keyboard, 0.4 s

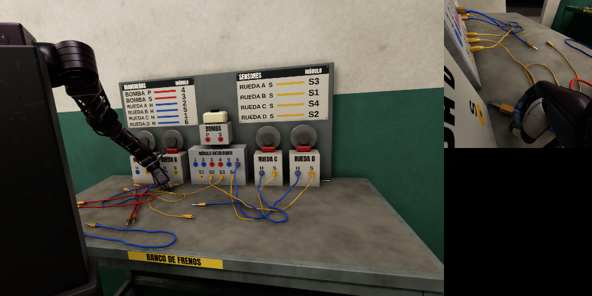R -262 420 1093, 32 84 44, 43 29 -86, 1, tips 14 29 90, 16 46 91, 5 38 53, -9 36 47, -18 35 43. Base. Camera 423, -2 22 97, 100 7 0

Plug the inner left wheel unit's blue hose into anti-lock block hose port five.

> d6 r12 s13 k1 e1 l1 x1
